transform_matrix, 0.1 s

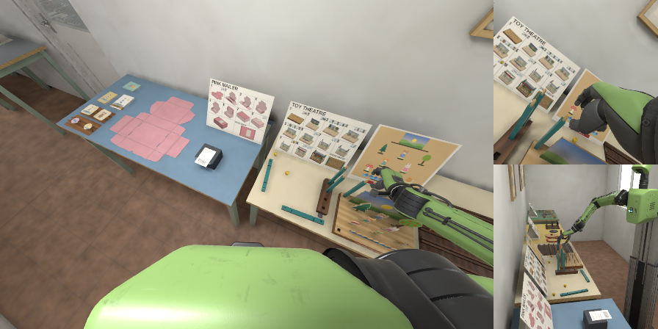R 405 -500 1056, 18 -11 -98, 89 -40 21, 38, tips 16 43 123, 21 94 125, 4 98 125, -9 33 67. Base. Camera 118 2 1666, 51 2 -86, 3 -100 0
matrix: 0.412 0.893 0.182 0.405 0.911 -0.397 -0.110 -0.500 -0.026 0.211 -0.977 1.056; gripper: 0.038; thumb: 0.016 0.043 0.123; index: 0.021 0.094 0.125; middle: 0.004 0.098 0.125; ring: -0.009 0.033 0.067
base: 0.000 0.000 0.000

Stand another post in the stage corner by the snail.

matrix: 0.411 0.892 0.187 0.405 0.912 -0.396 -0.111 -0.500 -0.025 0.216 -0.976 1.060; middle: 0.004 0.099 0.125
